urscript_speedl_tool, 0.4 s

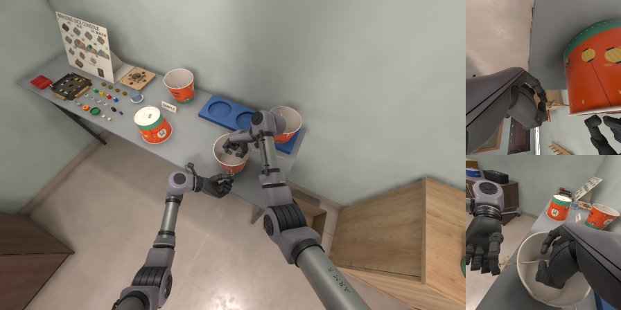R 3 660 350, -20 92 -35, -88 -1 48, 5, tips 15 32 109, 22 60 110, 5 44 74, -11 40 66, -27 38 59. L 5 687 257, 93 -20 30, -29 -91 29, 0, tips 14 -42 108, 21 -48 109, 5 -45 63, -12 -43 56, -28 -40 51. Base. Head 0 62. Camera 1596, 0 88 47, 100 0 0

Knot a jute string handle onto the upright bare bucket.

speedl(in_tool([-0.005, 0.007, 0.055, -0.10, -0.15, -0.10]), a=5) # right
rq_move(242) # right
set_thumb([0.000, 0.000, 0.000]) # right
set_index([0.000, 0.000, 0.000]) # right
set_middle([0.000, 0.000, 0.000]) # right
set_ring([0.000, 0.000, 0.000]) # right
set_little([0.000, 0.000, 0.000]) # right
speedl(in_tool([0.000, 0.000, 0.000, 0.00, 0.00, 0.00]), a=5) # left
rq_move(255) # left
set_thumb([0.000, 0.000, 0.000]) # left
set_index([0.000, 0.000, 0.000]) # left
set_middle([0.000, 0.000, 0.000]) # left
set_ring([0.000, 0.000, 0.000]) # left
set_little([0.000, 0.000, 0.000]) # left
set_base([0.000, 0.000, 0.000])
set_head([0.00, 0.00])
